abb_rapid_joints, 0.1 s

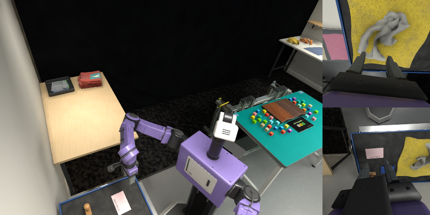R joints 113 56 96 108 57 140 10, 436 -223 1210, 0 0 -100, 12 99 0, 44. L joints 101 23 85 65 61 115 -20, 610 130 1090, -1 0 -100, -41 -91 0, 60. Torso joints 810. Base. Camera 787 275 2219, -56 -52 -65, -73 68 8
T_ROB_R: MoveAbsJ [112.9,56.1,95.9,108.5,57.3,139.7,10.0], vmax, fine, tool0;
T_ROB_R: g_MoveTo 43.8;
T_ROB_L: MoveAbsJ [100.6,22.8,85.1,65.0,61.1,114.9,-20.0], vmax, fine, tool0;
T_ROB_L: g_MoveTo 59.9;
Set_torso [809.5];
Set_base [0.0,0.0,0.0];

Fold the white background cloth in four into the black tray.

T_ROB_R: MoveAbsJ [112.9,56.1,96.0,108.5,57.3,139.7,10.0], vmax, fine, tool0;
T_ROB_L: MoveAbsJ [98.0,23.6,86.1,65.8,60.1,112.7,-11.2], vmax, fine, tool0;
